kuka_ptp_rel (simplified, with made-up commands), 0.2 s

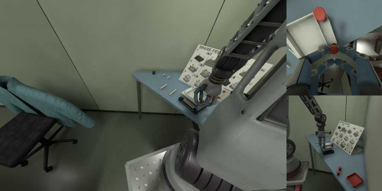R joints 46 7 139 0 35 139, 534 -244 114, 0 0 -100, -100 8 0, 23, tips 19 -19 147, 18 20 147, -18 8 143, -18 -7 143. Torso joints 355. Base. Camera 307 166 527, 66 -21 -73, -30 -95 0

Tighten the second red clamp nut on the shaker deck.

PTP_REL {A1 1.10, A2 -0.65, A3 0.62, A4 0.14, A5 -0.01, A6 -24.92}
GRIP(24.7)
SET_thumb({thumb_x 0.1, thumb_y -2.2, thumb_z -0.6})
SET_index({index_x 0.0, index_y 2.4, index_z 0.3})
SET_middle({middle_x 0.0, middle_y 2.3, middle_z 0.2})
SET_ring({ring_x 0.0, ring_y -2.3, ring_z 0.2})
